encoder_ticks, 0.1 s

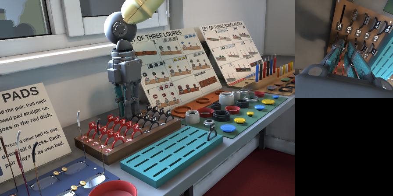R joints 142 8 29 105 -33 -48 -41, 708 -38 42, 1 0 -100, -99 10 -1, 13. Torso joints 405. Camera 198 463 294, 63 -72 -30, -77 -64 -8
3659,2142,2382,3242,1668,1503,1583,13,405

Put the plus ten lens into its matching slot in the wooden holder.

3683,2151,2389,3250,1676,1484,1581,13,406
